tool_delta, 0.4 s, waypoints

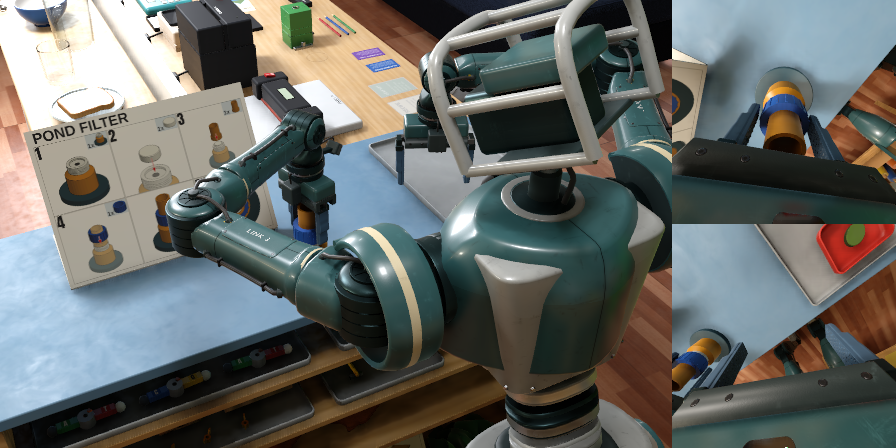R 157 834 1267, 1 100 -1, 100 -1 -1, 110. L -75 909 1216, 0 100 -1, 64 -1 -77, 66. Base. Camera 1002, -2 60 80, 100 3 0

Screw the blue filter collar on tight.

R500500500 L500500502500500500478 B500500500
